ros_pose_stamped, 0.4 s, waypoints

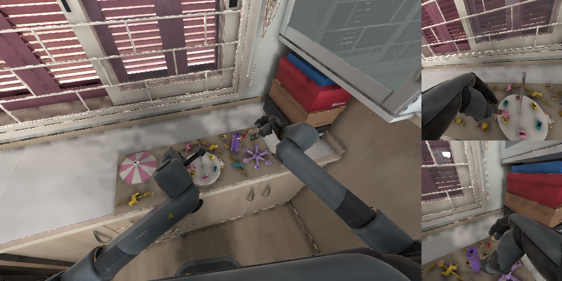R 580 -252 209, 35 54 -77, 84 -54 0, 56, tips 16 10 124, 27 83 124, 6 83 124, -13 40 67. L 468 48 191, 26 -33 -91, -78 -62 0, 0, tips 17 -41 123, 24 -55 124, 6 -51 124, -13 -41 62. Base. Camera 126 -8 731, 63 -7 -78, -12 -99 0
right_pose: {position: {x: 0.5799, y: -0.2521, z: 0.2091}, orientation: {x: -0.825, y: -0.450, z: -0.300, w: 0.165}}
right_gripper: {position: 0.0560}
right_thumb: {thumb_x: 0.0164, thumb_y: 0.0104, thumb_z: 0.1236}
right_index: {index_x: 0.0269, index_y: 0.0829, index_z: 0.1244}
right_middle: {middle_x: 0.0056, middle_y: 0.0830, middle_z: 0.1244}
right_ring: {ring_x: -0.0131, ring_y: 0.0400, ring_z: 0.0666}
left_pose: {position: {x: 0.4677, y: 0.0482, z: 0.1911}, orientation: {x: 0.879, y: -0.425, z: 0.194, w: 0.096}}
left_gripper: {position: 0.0000}
left_thumb: {thumb_x: 0.0170, thumb_y: -0.0413, thumb_z: 0.1232}
left_index: {index_x: 0.0242, index_y: -0.0553, index_z: 0.1245}
left_middle: {middle_x: 0.0056, middle_y: -0.0508, middle_z: 0.1240}
left_ring: {ring_x: -0.0133, ring_y: -0.0413, ring_z: 0.0618}
base: {forward: 0.0000, left: 0.0000, turn_left: 0.000}

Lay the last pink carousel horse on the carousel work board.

right_pose: {position: {x: 0.5701, y: -0.2630, z: 0.2209}, orientation: {x: -0.825, y: -0.450, z: -0.299, w: 0.165}}
right_gripper: {position: 0.0558}
right_thumb: {thumb_x: 0.0166, thumb_y: 0.0105, thumb_z: 0.1237}
right_index: {index_x: 0.0268, index_y: 0.0831, index_z: 0.1244}
right_middle: {middle_x: 0.0056, middle_y: 0.0829, middle_z: 0.1242}
right_ring: {ring_x: -0.0133, ring_y: 0.0400, ring_z: 0.0658}
left_pose: {position: {x: 0.4891, y: 0.1199, z: 0.1697}, orientation: {x: 0.817, y: -0.501, z: 0.242, w: 0.152}}
left_thumb: {thumb_x: 0.0176, thumb_y: -0.0439, thumb_z: 0.1220}
left_index: {index_x: 0.0243, index_y: -0.0536, index_z: 0.1239}
left_middle: {middle_x: 0.0056, middle_y: -0.0505, middle_z: 0.1234}
left_ring: {ring_x: -0.0131, ring_y: -0.0403, ring_z: 0.0626}
